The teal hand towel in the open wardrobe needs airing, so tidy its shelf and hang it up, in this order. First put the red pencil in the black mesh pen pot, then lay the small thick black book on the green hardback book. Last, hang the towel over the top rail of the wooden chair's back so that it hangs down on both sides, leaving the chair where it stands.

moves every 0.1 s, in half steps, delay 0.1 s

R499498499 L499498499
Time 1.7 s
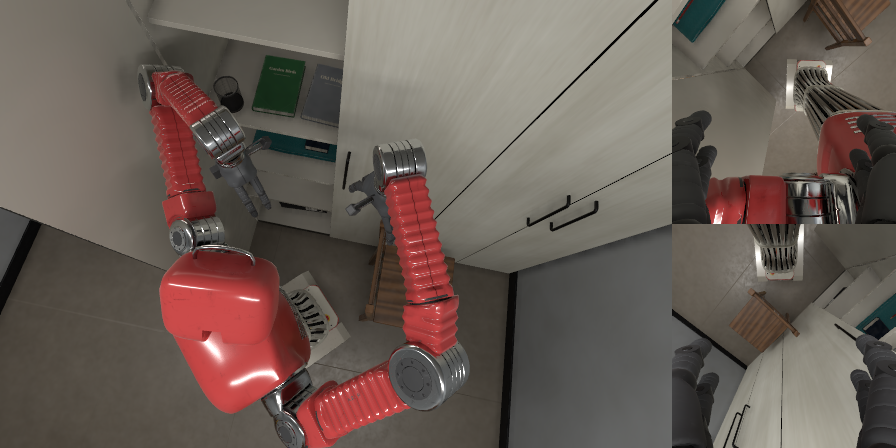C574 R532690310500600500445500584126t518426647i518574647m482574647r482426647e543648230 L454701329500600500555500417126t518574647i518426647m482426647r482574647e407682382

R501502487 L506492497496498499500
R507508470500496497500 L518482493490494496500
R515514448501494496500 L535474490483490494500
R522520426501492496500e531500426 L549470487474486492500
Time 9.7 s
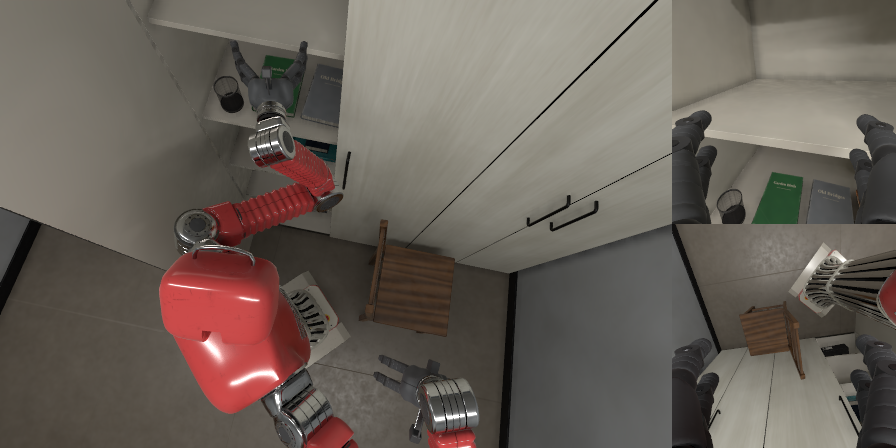C574 R550708219501600504405500532126t518426647i518574647m482574647r482426647e555686144 L471664392493507600600504507126t518574647i518426647m482426647r482574647e500737340

hold
hold
hold
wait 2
R499496499 L497496497
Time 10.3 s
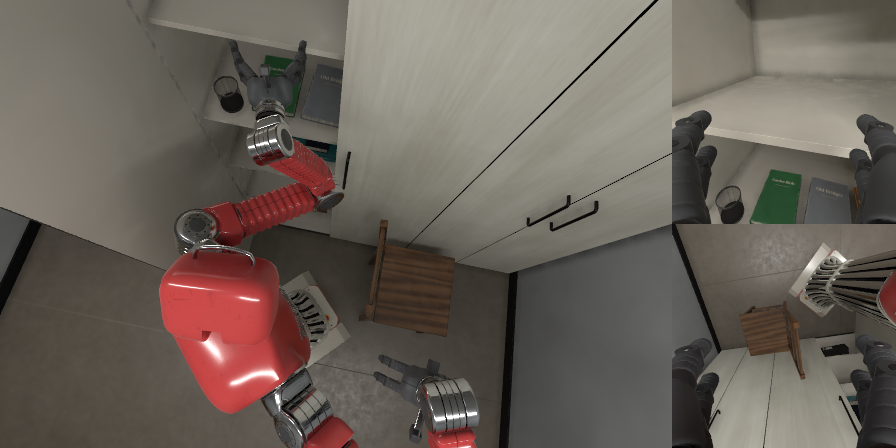C574 R551708219501600504405500532126t518426647i518574647m482574647r482426647e555686144 L471664392493508599600503507126t518574647i518426647m482426647r482574647e500736340

hold
hold
hold
L497500500
R499504499e504512501 L497504500e500506500
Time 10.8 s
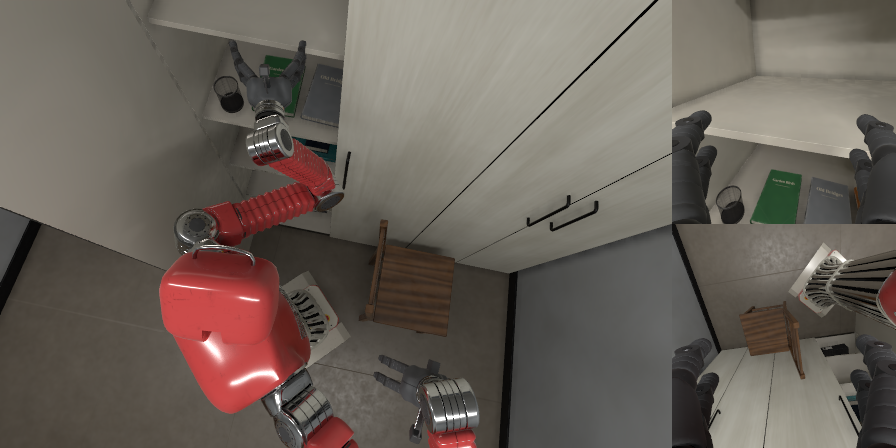C574 R550708219501600504405500532126t518426647i518574647m482574647r482426647e555685144 L470664392493508599600503507126t518574647i518426647m482426647r482574647e501736340

R499512499e509524506 L499510499e500512500
R499518499e510534507 L499518499e500520500
R499522499e510536507 L499524499e500526500
R497530500e510544507 L499530499e500532500
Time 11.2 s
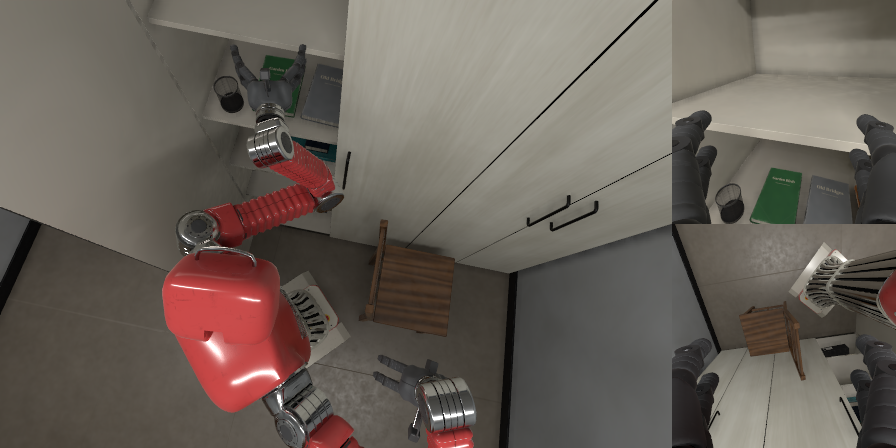C574 R550711219501600504405500532126t518426647i518574647m482574647r482426647e556690145 L470667392493508599600503507126t518574647i518426647m482426647r482574647e501739340

R497536500e509548506 L499534499e500538500
R499542499e509552506 L499542499e500544500
R500546500e507556504 L499546499e499550499
R500552500e509558503 L500550500e499554496
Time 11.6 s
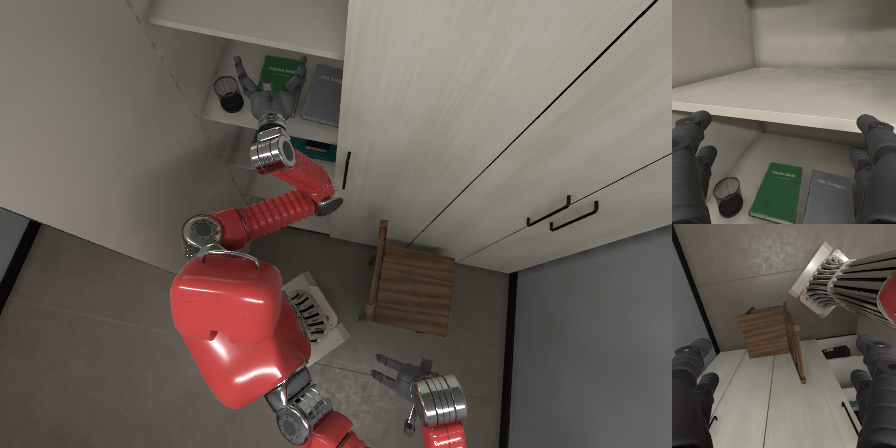C574 R550720219501600504405500532126t518426647i518574647m482574647r482426647e558700146 L470676392493508599600503507126t518574647i518426647m482426647r482574647e501747340

R499546499e506554503 L499546501e499550499
R499540499e503548503 L497540500e500544500
R497542500e501546501 L496542499e500546500
R497542500e501546501 L499544499e500546500
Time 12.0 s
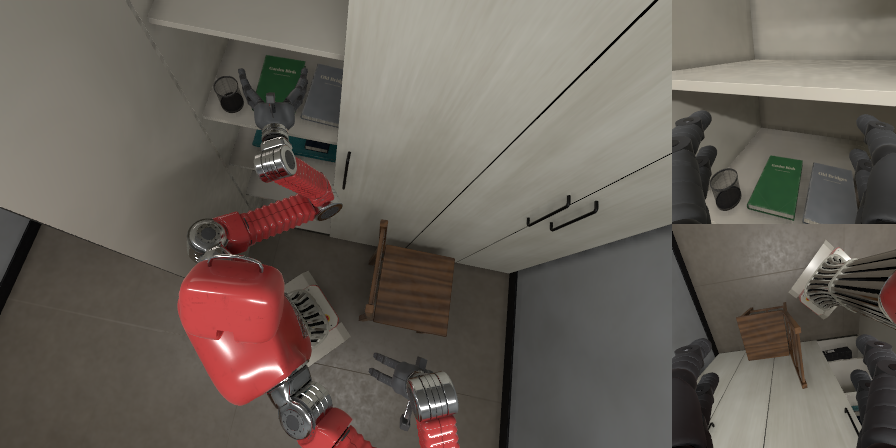C574 R550731219501600504405500532126t518426647i518574647m482574647r482426647e559711147 L470687392493508599600503507126t518574647i518426647m482426647r482574647e500758340

R499538499e501544501 L499540499e500542500
R499538499e500542500 L499538499e501540501
R499544499e500546500 L499542499e500544500
R499542499e500544500 L499542499e500544500
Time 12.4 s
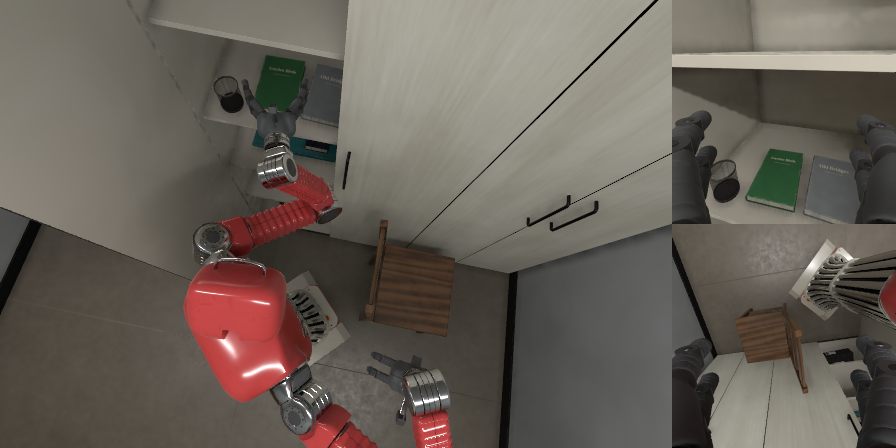C574 R550740219501600504405500532126t518426647i518574647m482574647r482426647e559721147 L470696392493508599600503507126t518574647i518426647m482426647r482574647e501767340

R500538500e500540500 L499538499e501540501
R500538500e500542500 L499538499e501540501
R499542499e503546500 L499542501e501544501
R499542499e503546500 L499542501e501544501
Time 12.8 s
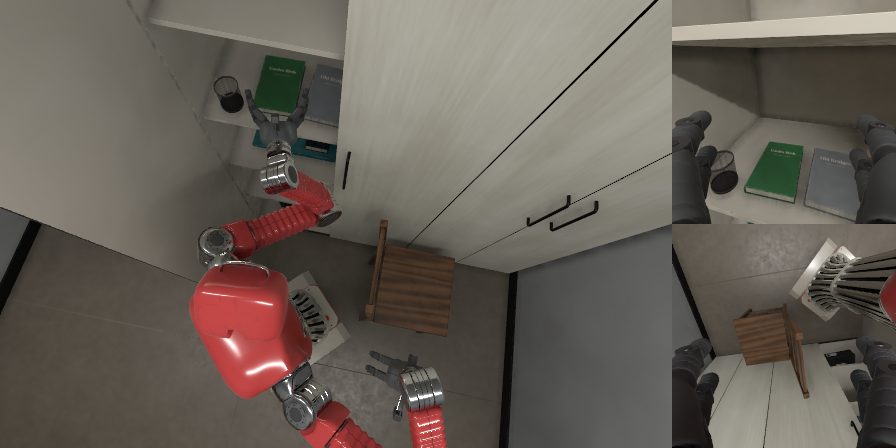C574 R551750219501600504405500532126t518426647i518574647m482574647r482426647e560730147 L470705392493508599600503507126t518574647i518426647m482426647r482574647e501776340

R499540499e501542501 L499540499e501542501
R499536499e501540501 L499536499e501538501
R497536500e500540500 L499536499e501538501
R499540501e500540500 L499540499e503542500
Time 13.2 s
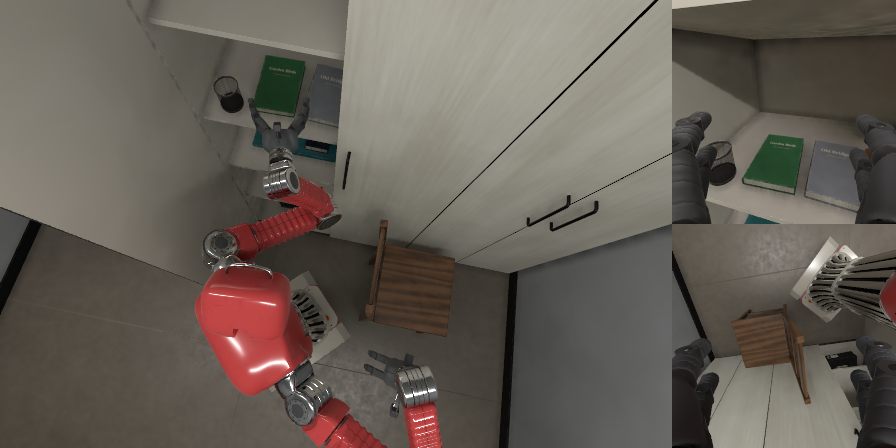C574 R551759219501600504405500532126t518426647i518574647m482574647r482426647e560740147 L471715392493508599600503507126t518574647i518426647m482426647r482574647e501786341

R500542500e501544501 L499542499e503542503
R499542499e503546500 L500542500e503542503
R499542499e501546499 L500542500e503544503
R499544499e501546499 L497544500e504546501
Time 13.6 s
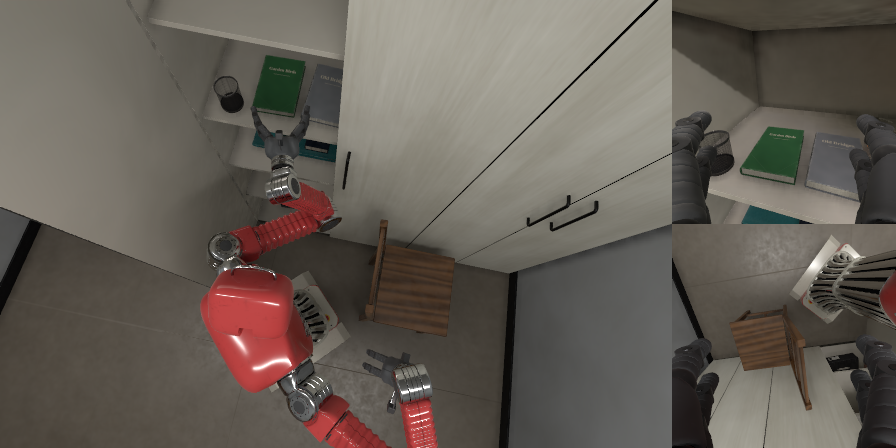C574 R551768219501600504405500532126t518426647i518574647m482574647r482426647e560749147 L471724392493508599600503507126t518574647i518426647m482426647r482574647e502795341

R499544499e503546500 L497544500e504544501
R500542500e503546500 L500542500e503544503
R500536500e503540500 L500538500e504538504
R499540499e503544500 L499542499e506542500
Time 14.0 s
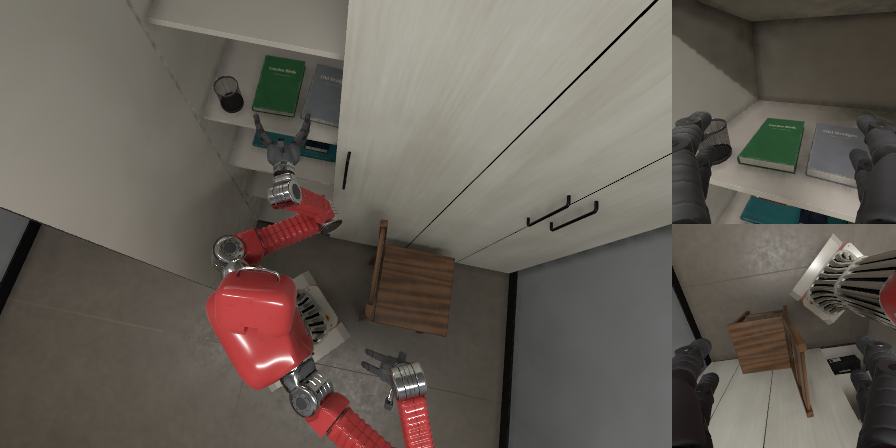C574 R551778220501600504405500532126t518426647i518574647m482574647r482426647e561759147 L471734392493508599600503507126t518574647i518426647m482426647r482574647e503804342

R499542499e503544500 L499542499e508540497
R499544499e503546500 L499542499e511540494
R500544500e504546501 L499542499e513540490
R500538500e504542501 L499538499e514536489
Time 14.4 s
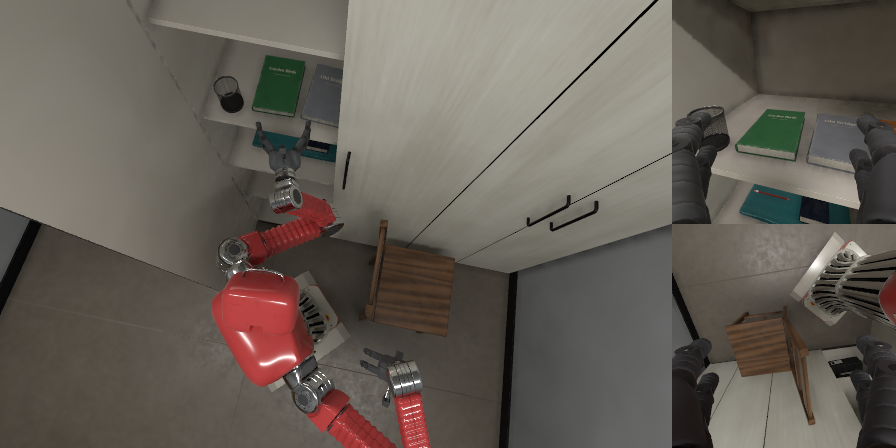C574 R551788219501600504405500532126t518426647i518574647m482574647r482426647e561768147 L471744392493508599600503507126t518574647i518426647m482426647r482574647e504813341

R499538499e503540500 L499538499e514536489
R496540499e503542500 L497540500e513538493
R497542500e504544501 L499542499e510540499
R500542500e504546501 L499542499e509540503
